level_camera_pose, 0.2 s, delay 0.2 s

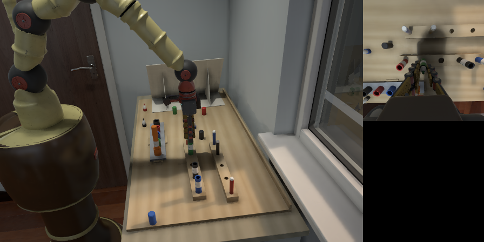R -7 611 943, 0 100 0, 11 0 -99, 20. Base. Camera 732, -3 49 87, 100 7 0
R498653486500600500511500401020 B500500500

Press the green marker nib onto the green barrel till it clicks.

R498653486501600500511500401038
